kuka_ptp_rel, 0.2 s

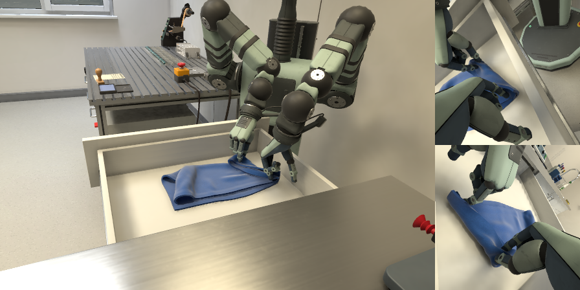R joints 142 -3 63 120 66 -2 37, 428 -8 801, 3 -2 -100, 98 -18 3, 0, tips 13 33 104, 14 48 105, 6 38 54, -8 36 48. L joints 144 1 14 93 -7 -55 -98, 486 119 805, 16 36 -92, 38 84 39, 41, tips 13 -3 105, 12 -76 106, 5 -37 62, -8 -34 55. Torso joints 509. Camera 1155 200 1221, -83 -32 -45, -38 92 4

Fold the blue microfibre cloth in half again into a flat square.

R: GRIP(23.2)
R: SET_thumb({thumb_x -1.8, thumb_y -34.6, thumb_z 7.0})
R: SET_index({index_x -3.7, index_y 33.2, index_z 7.0})
R: SET_middle({middle_x 0.0, middle_y 1.0, middle_z 2.1})
R: SET_ring({ring_x 0.0, ring_y -1.0, ring_z 3.0})
L: GRIP(39.9)
